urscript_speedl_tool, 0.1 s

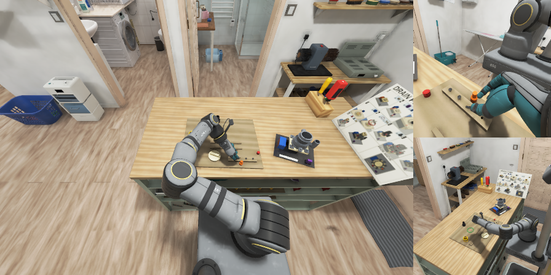R 149 616 359, 55 83 11, 20 -1 -98, 7, tips 13 25 104, 13 53 106, 5 36 62. Base. Head 0 53. Camera 676, 0 80 60, 100 0 0

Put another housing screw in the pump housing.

speedl(in_tool([0.008, -0.002, -0.005, -0.03, -0.03, 0.00]), a=5)
rq_move(233)
set_thumb([0.000, 0.000, 0.000])
set_index([0.000, 0.000, 0.000])
set_middle([0.000, 0.000, 0.000])
set_base([0.000, 0.000, 0.00])
set_head([0.00, 0.00])
